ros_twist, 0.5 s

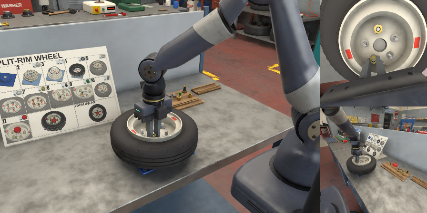R 392 281 87, -1 0 -100, 9 -100 0, 16. Base. Camera -202 661 573, 73 -49 -48, -55 -83 2

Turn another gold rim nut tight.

twist: {linear: {x: 0.001, y: 0.001, z: -0.001}, angular: {x: 0.00, y: 0.01, z: -2.25}}
gripper: {position: 0.010}
cmd_vel: {linear: {x: 0.000, y: 0.000}, angular: {z: 0.000}}
